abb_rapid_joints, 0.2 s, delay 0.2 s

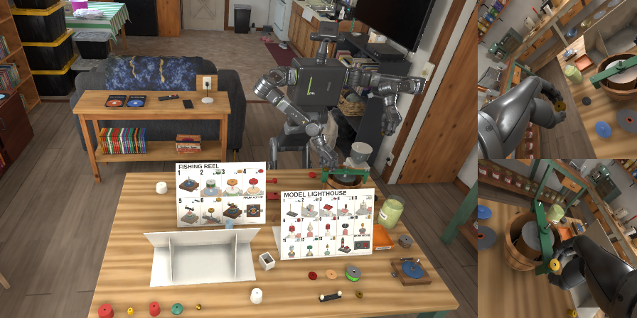R joints 102 32 -124 95 86 -26 21, 508 -67 209, 1 1 -100, 69 72 1, 33, tips 15 23 124, 24 71 125, 6 71 125, -10 41 66, -21 39 60. L joints 96 62 -84 126 64 -84 67, 422 247 353, 2 0 -100, -100 -5 -2, 19, tips 15 -29 124, 23 -63 125, 6 -62 125, -10 -43 56, -22 -42 51. Torso joints 380. Base. Camera 1709 -743 1161, -80 15 -58, 14 99 6
T_ROB_R: MoveAbsJ [102.4,32.3,-123.7,94.5,85.7,-25.7,20.9], vmax, fine, tool0;
T_ROB_R: g_MoveTo 32.9;
T_ROB_R: Set_thumb [15.0,22.7,123.9];
T_ROB_R: Set_index [23.8,70.6,124.9];
T_ROB_R: Set_middle [6.4,70.6,125.1];
T_ROB_R: Set_ring [-10.1,40.7,65.8];
T_ROB_R: Set_little [-21.3,38.8,59.5];
T_ROB_L: MoveAbsJ [96.1,61.8,-83.7,125.8,64.3,-83.7,67.0], vmax, fine, tool0;
T_ROB_L: g_MoveTo 19.0;
T_ROB_L: Set_thumb [15.0,-28.5,124.1];
T_ROB_L: Set_index [23.4,-62.7,125.1];
T_ROB_L: Set_middle [6.2,-62.3,125.3];
T_ROB_L: Set_ring [-10.3,-42.9,55.9];
T_ROB_L: Set_little [-22.1,-41.9,50.9];
Set_torso [379.6];
Set_base [0.0,0.0,0.0];

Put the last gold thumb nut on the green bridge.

T_ROB_R: MoveAbsJ [85.6,34.4,-98.2,81.1,112.2,-46.7,-39.7], vmax, fine, tool0;
T_ROB_R: g_MoveTo 32.7;
T_ROB_R: Set_thumb [14.9,22.9,123.9];
T_ROB_R: Set_index [23.8,70.0,124.9];
T_ROB_R: Set_middle [6.4,71.1,125.1];
T_ROB_R: Set_ring [-10.2,40.8,65.5];
T_ROB_R: Set_little [-20.9,38.8,59.5];
T_ROB_L: MoveAbsJ [96.4,61.8,-83.5,125.8,64.6,-83.9,66.9], vmax, fine, tool0;
T_ROB_L: g_MoveTo 4.2;
T_ROB_L: Set_thumb [16.5,-42.5,120.1];
T_ROB_L: Set_index [22.2,-55.0,122.5];
T_ROB_L: Set_middle [5.9,-57.2,123.0];
T_ROB_L: Set_ring [-10.5,-43.2,55.8];
T_ROB_L: Set_little [-21.5,-41.5,51.3];
Set_torso [377.7];
Set_base [0.1,0.0,0.0];
